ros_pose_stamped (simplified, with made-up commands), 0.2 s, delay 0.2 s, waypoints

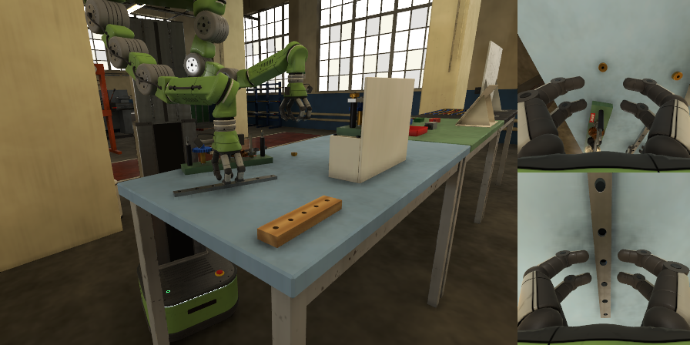R 601 5 874, 0 0 -100, -100 9 0, 37, tips 19 -26 131, 18 26 131, -18 27 131, -18 -26 131. L 394 405 1004, 0 0 -100, 100 7 0, 50, tips 18 33 132, 18 -33 132, -18 -32 132, -18 33 131. Base. Camera 1320 -308 1118, -83 48 -27, 51 86 -3
right_pose: {position: {x: 0.6007, y: 0.0054, z: 0.8742}, orientation: {x: 0.674, y: -0.739, z: -0.001, w: 0.001}}
right_gripper: {position: 0.0366}
right_thumb: {thumb_x: 0.0187, thumb_y: -0.0263, thumb_z: 0.1307}
right_index: {index_x: 0.0184, index_y: 0.0262, index_z: 0.1311}
right_middle: {middle_x: -0.0184, middle_y: 0.0272, middle_z: 0.1311}
right_ring: {ring_x: -0.0184, ring_y: -0.0263, ring_z: 0.1309}
left_pose: {position: {x: 0.3945, y: 0.4051, z: 1.0036}, orientation: {x: 0.682, y: 0.731, z: 0.000, w: 0.001}}
left_gripper: {position: 0.0497}
left_thumb: {thumb_x: 0.0184, thumb_y: 0.0326, thumb_z: 0.1316}
left_index: {index_x: 0.0184, index_y: -0.0331, index_z: 0.1319}
left_middle: {middle_x: -0.0184, middle_y: -0.0324, middle_z: 0.1317}
left_ring: {ring_x: -0.0184, ring_y: 0.0331, ring_z: 0.1315}
base: {forward: 0.0000, left: 0.0000, turn_left: 0.000}

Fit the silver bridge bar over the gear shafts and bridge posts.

right_pose: {position: {x: 0.6007, y: 0.0054, z: 0.8602}, orientation: {x: 0.670, y: -0.742, z: 0.000, w: 0.001}}
right_gripper: {position: 0.0367}
right_thumb: {thumb_x: 0.0187, thumb_y: -0.0258, thumb_z: 0.1308}
right_index: {index_x: 0.0184, index_y: 0.0264, index_z: 0.1311}
right_middle: {middle_x: -0.0184, middle_y: 0.0257, middle_z: 0.1309}
right_ring: {ring_x: -0.0184, ring_y: -0.0262, ring_z: 0.1309}
left_pose: {position: {x: 0.3947, y: 0.4046, z: 1.0035}, orientation: {x: 0.680, y: 0.734, z: -0.001, w: 0.000}}
left_gripper: {position: 0.0500}
left_thumb: {thumb_x: 0.0184, thumb_y: 0.0328, thumb_z: 0.1316}
left_index: {index_x: 0.0184, index_y: -0.0333, index_z: 0.1320}
left_middle: {middle_x: -0.0184, middle_y: -0.0327, middle_z: 0.1318}
left_ring: {ring_x: -0.0184, ring_y: 0.0334, ring_z: 0.1316}
base: {forward: -0.0002, left: -0.0002, turn_left: 0.000}
